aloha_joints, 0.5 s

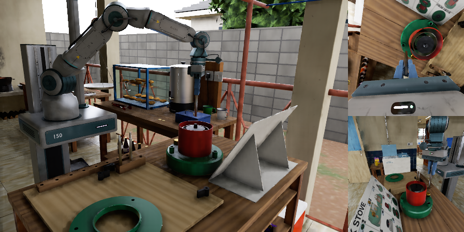R joints -31 41 28 72 -19 72 29, 477 442 1104, 0 0 -100, 49 -87 0, 11. Torso joints 591. Camera 1156 -418 1279, -67 70 -26, 72 69 2
[-0.534, 0.717, 0.484, 1.255, -0.327, 1.249, 0.502, 0.10, 0.591]

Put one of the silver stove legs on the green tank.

[-0.573, 0.830, 0.445, 1.280, -0.362, 1.108, 0.534, 0.07, 0.591]
